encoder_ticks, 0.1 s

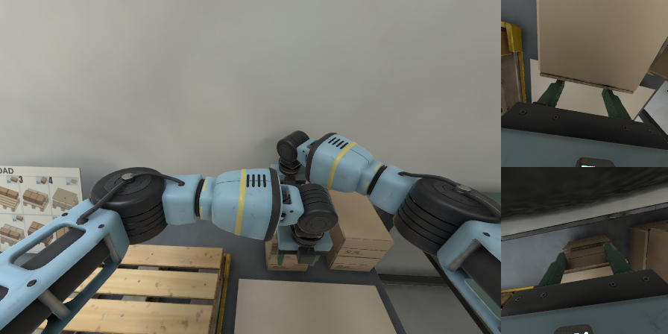R joints 110 11 -87 55 78 -82 43, 662 -97 153, 12 0 -99, 3 -100 0, 70. L joints 112 -4 -97 84 84 -83 90, 433 -104 140, 1 0 -100, 2 -100 0, 70. Torso joints 394. Base. Camera 205 4 611, 80 3 -60, 4 -100 0
3297,2177,1062,2676,2931,1118,2532,70,3321,2002,948,3003,3003,1099,3070,70,394,0,0,2048

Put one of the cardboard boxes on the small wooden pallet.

3287,2127,1069,2563,2966,1077,2464,70,3320,1999,949,2989,3004,1099,3060,70,393,0,0,2048
